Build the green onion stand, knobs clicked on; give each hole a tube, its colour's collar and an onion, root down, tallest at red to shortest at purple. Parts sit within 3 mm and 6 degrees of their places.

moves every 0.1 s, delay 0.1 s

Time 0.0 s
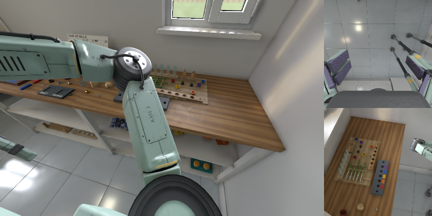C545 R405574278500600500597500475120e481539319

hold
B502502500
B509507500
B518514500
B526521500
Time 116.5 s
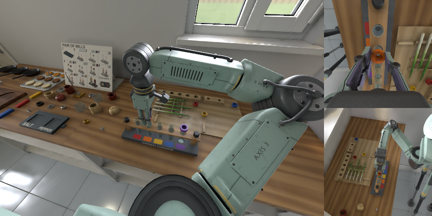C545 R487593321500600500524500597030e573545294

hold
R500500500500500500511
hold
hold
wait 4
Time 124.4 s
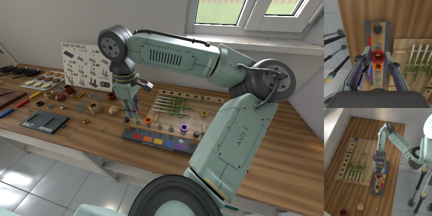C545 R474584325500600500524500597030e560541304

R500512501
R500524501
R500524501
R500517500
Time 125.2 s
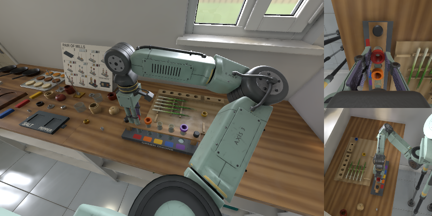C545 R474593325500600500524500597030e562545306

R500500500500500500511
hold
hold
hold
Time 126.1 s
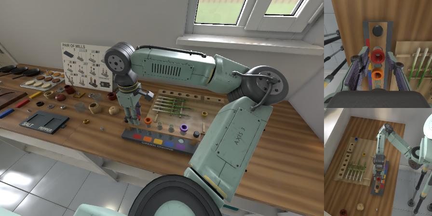C545 R474592325500600500524500597044e561543305

R527482509
R541493514
R547502515e530516478
R550507516e530517475
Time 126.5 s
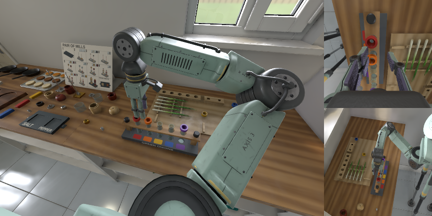C545 R487585329500600500524500597044e571547298

R549510515e527516474
R548512515e523505469
R548512516e520502469
R548512516e518510475
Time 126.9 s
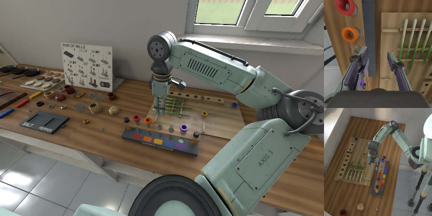C545 R507590336500600500524500597044e581551285

R547513515e515507476
R547513516e512499474
R547512515e510502478
R548513515e510511483
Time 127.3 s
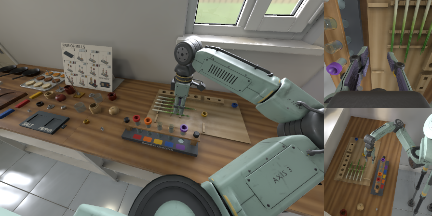C545 R528595343500600500524500597044e587554276

R547514515e509514488
R546514515e507513491
R545515515e506512492
R543517515e505513494
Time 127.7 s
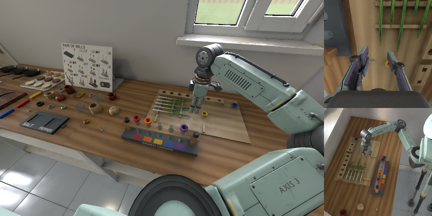C545 R548601349499600499524501597044e590560271

R541520514e504513496
R529516510
R513508505
hold
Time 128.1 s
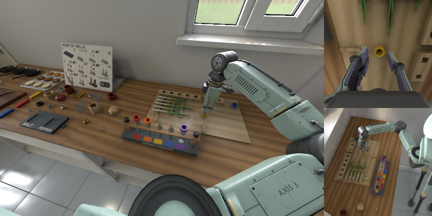C545 R563608354499600499524501597044e592564270

hold
hold
R500500500
R500502500
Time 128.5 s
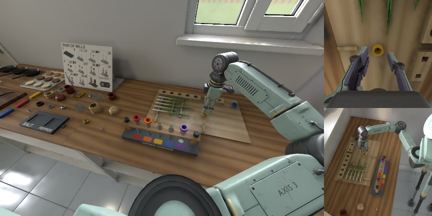C545 R563608354500600500524500597044e592564270

R501513500
R501524500
R501525500
R501519500e502507497
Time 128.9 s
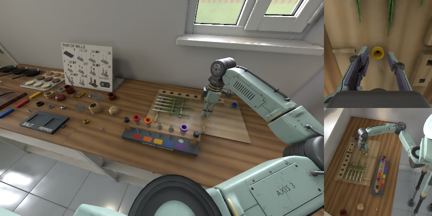C545 R563616354500600500524500597044e592568270

R500510499
hold
hold
R500500500500500500482
hold
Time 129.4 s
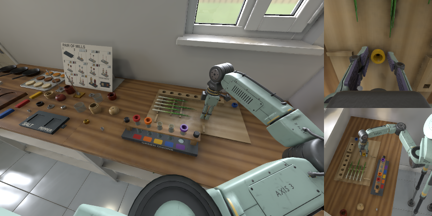C545 R563619354500600500524500597044e593569269

hold
hold
hold
hold
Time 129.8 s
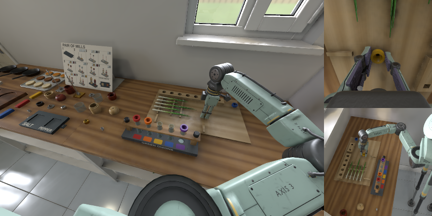C545 R563619354500600500524500597030e593569269

hold
R500500500500500500495
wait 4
R500484500
R497469499
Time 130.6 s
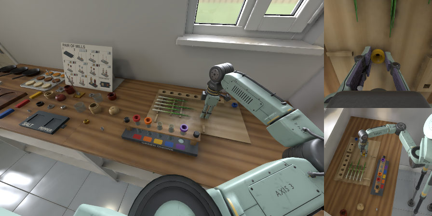C545 R563617354500600500524500597030e593568269

R484465491
R469472483e498482496
R460475478e497480496
R457477476
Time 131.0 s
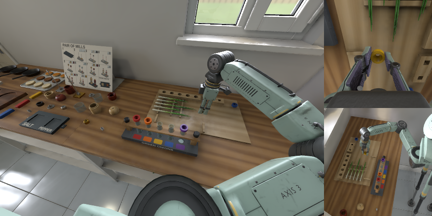C545 R552603348501600501524499597030e591560268

R457480476
R456481476
R456481476e494483504
R456481476e492480505
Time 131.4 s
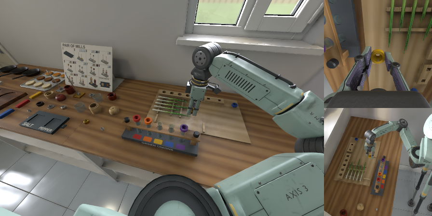C545 R534595337501600500524499597030e589554269

R456482476e491481508
R455483476e490482510
R454483475e487479511
R456484476e486479512
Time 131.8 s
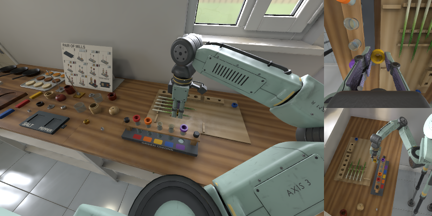C545 R515587327501600500524499597030e585545273

R457489476e485481513
R460494478e487490518
R476498487e493499515
hold
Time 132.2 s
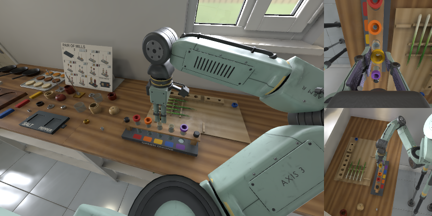C545 R500584318501600500524499597030e579540279

hold
R500500500
R499502500
R499513501
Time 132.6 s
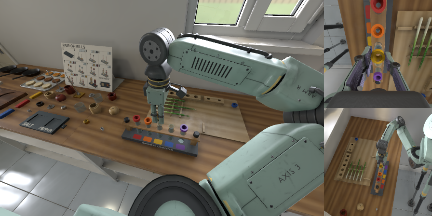C545 R500584318500600500524500597030e579540279

R500523501
R500524501
R500517500
R500508500
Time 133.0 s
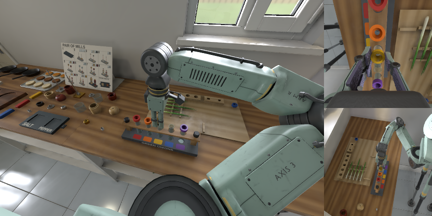C545 R500593319500600500524500597030e581544281

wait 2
R500500500
hold
R500500500500500500511
hold
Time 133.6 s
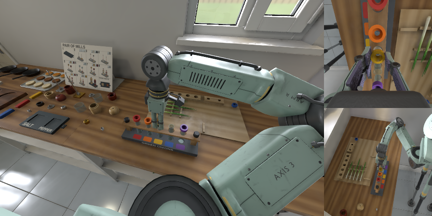C545 R500594319500600500524500597030e581545281

hold
hold
R500494500500500500503
R500482500e497491496
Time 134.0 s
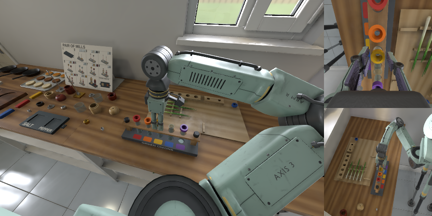C545 R500594319500600500524500597042e581544281

R511479505
R531487515
R546498522
R551505524e517520481
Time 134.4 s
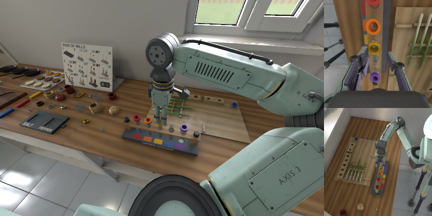C545 R508587323500600500524500597044e584547276

R552507524e514518482
R551507523e511514483
R551508523e507501479
R552509524e505498481
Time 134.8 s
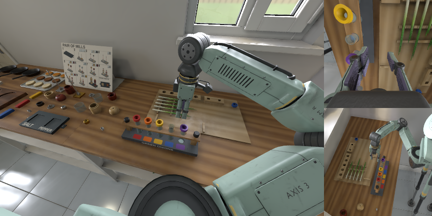C545 R529589333499600499524501597044e589552268

R552509524e504503489
R552509525
R551510524
R551510524e501502499
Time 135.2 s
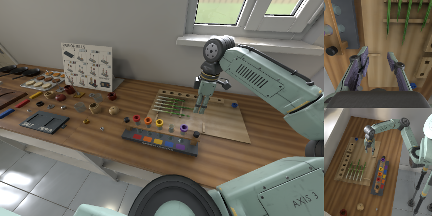C545 R551593343499600499524501597044e591556265

R550510524e498492499
R550508524e498497504
R551509524e498503510
R551510524
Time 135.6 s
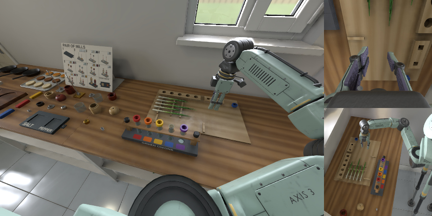C545 R572597353499600499524501597044e590555267

R552510525
R551511525
R550512524e493507523
R549512524e490505526
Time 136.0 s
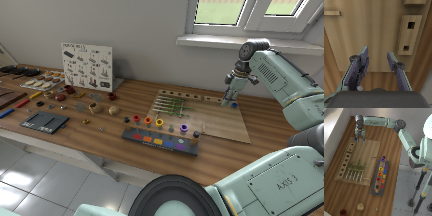C545 R594601363499600499524501597044e588559276

R547513523e488507530
R544517522e486511534
R532515516e487508526
R516507509
